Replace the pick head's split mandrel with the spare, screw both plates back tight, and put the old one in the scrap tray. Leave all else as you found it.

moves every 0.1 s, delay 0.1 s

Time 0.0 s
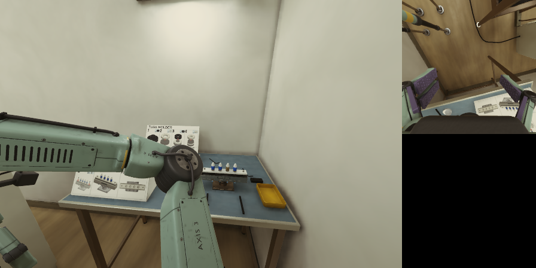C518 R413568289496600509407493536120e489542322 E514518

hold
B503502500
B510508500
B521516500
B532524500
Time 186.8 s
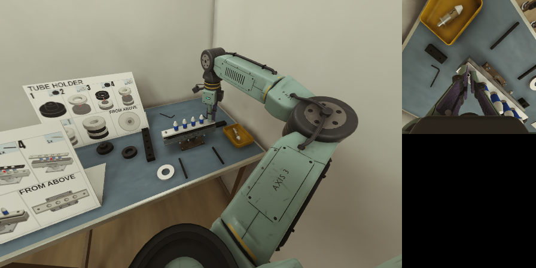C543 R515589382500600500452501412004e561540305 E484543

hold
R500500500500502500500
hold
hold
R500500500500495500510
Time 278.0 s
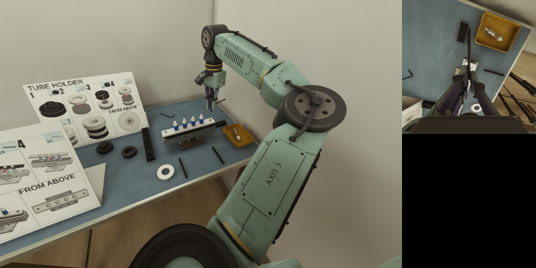C543 R516573385503600499568497427004e554536309 E484543

R504507541493450492500e456508534
R504520539491447491500e457514532
R504534534489446492500e464521528
R503542529488448493500e471523523
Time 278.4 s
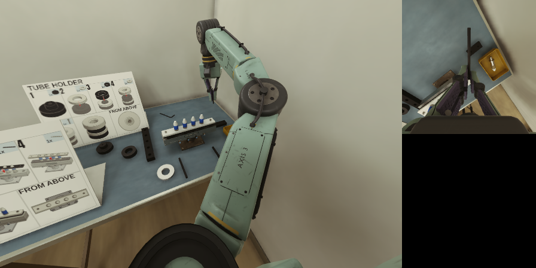C543 R518573401515599494598484487004e535539323 E484543

R503547526486449493500e472525520
R503546523486452494500
R502543518488463495500
R502540513491475497500
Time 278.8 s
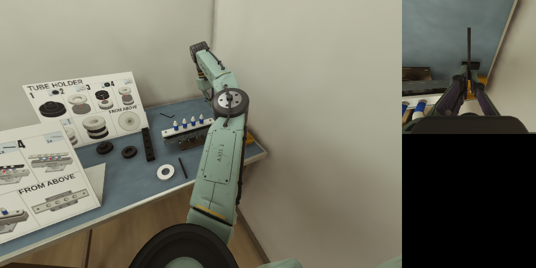C543 R519591412529595491579481558004e523549332 E484543

R501535507496487498500
R500531502
R501523500
R500517500
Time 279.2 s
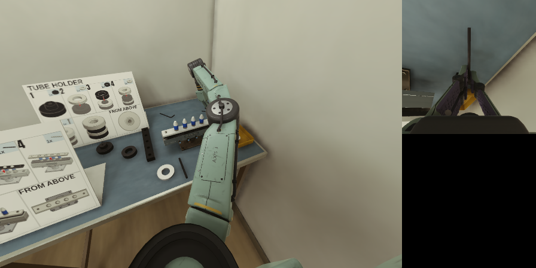C543 R520606415535593491563484576004e521557334 E484543

R500511500
R500505500
hold
hold
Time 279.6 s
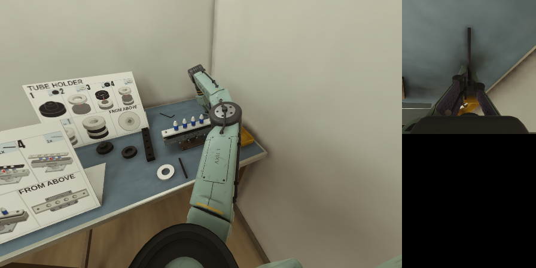C543 R520611415535593491563484576004e523560334 E484543

R500502500
R500504500
R500505500e500499500
R500500500e499501501
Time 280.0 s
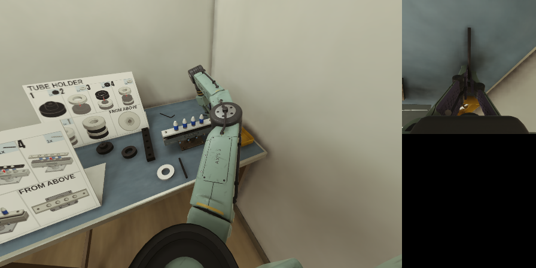C543 R520611415534593491563484576004e523560334 E484543

Re499502501
hold
hold
hold
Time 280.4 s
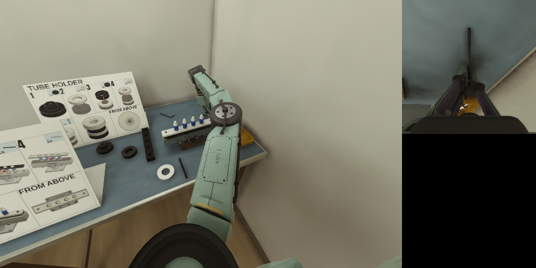C543 R520611415535593491563484576004e523560334 E484543

hold
R500500500500500500520
hold
hold
hold
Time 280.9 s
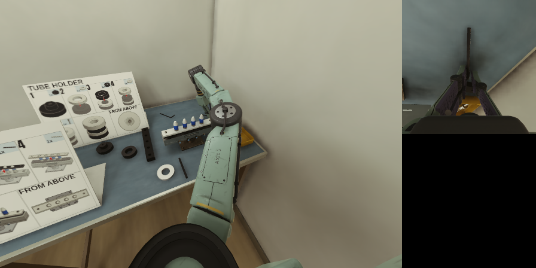C543 R520611415535593491563484576014e523560334 E484543

hold
hold
hold
hold
R499500499
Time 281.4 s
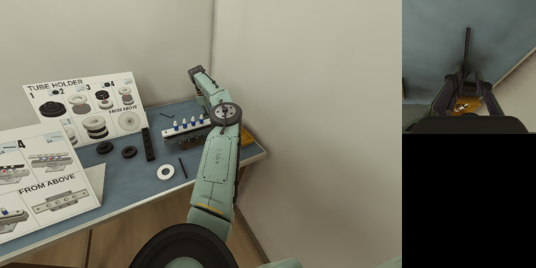C543 R520611415535593491563484576026e523560334 E484543

R498500498
R496499496
R494498493
R494495492
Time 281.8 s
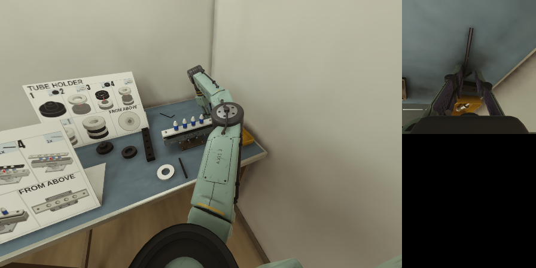C543 R518611414535593491563484576026e524560334 E484543

R495488493
R496479495
R496472496
R497471497
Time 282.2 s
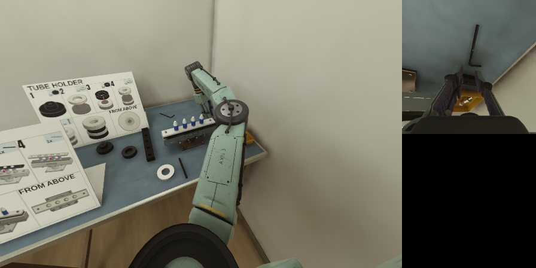C543 R516605411535593491563484576026e526557333 E484543

R498477498
R499486499
R500493500
hold
